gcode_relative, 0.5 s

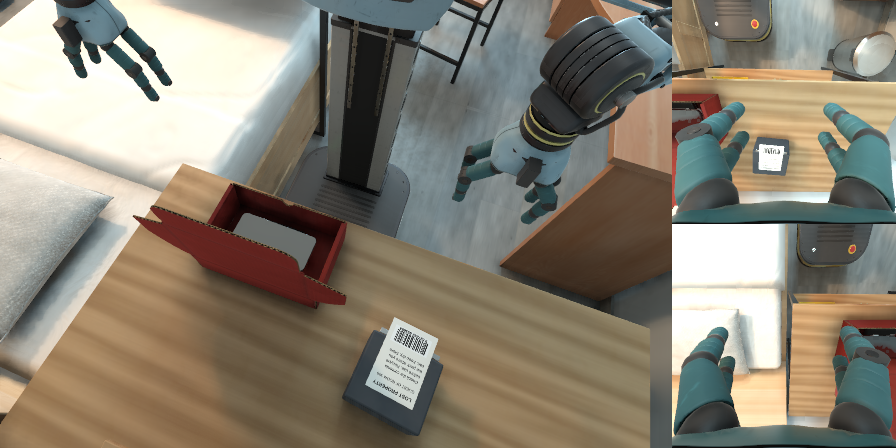R 380 -310 234, 0 -1 -100, 0 100 -1, 112, tips 19 -66 131, 19 67 131, -19 66 131, -19 -66 131. L 386 306 235, 0 0 -100, 0 100 0, 82, tips 19 49 131, 19 -49 131, -19 -49 131, -19 49 131. Base. Camera 742 174 699, -44 -12 -89, -34 94 4

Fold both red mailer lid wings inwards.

T1 G91 G1 X66.2 Y28.6 Z-7.9 A9.7 B-13.0 C26.2 S72.7
T1 M100 (thumb) 0.0 24.1 0.3
T1 M100 (index) 0.0 -23.2 0.3
T1 M100 (middle) 0.0 -22.1 0.4
T1 M100 (ring) 0.0 22.7 0.4
T2 G91 G1 X64.5 Y-35.5 Z-10.4 A-9.5 B-12.8 C-25.5 S40.8
T2 M100 (thumb) 0.0 -23.3 0.1
T2 M100 (index) 0.0 21.4 0.1
T2 M100 (middle) 0.0 21.4 0.1
T2 M100 (ring) 0.0 -20.3 0.1
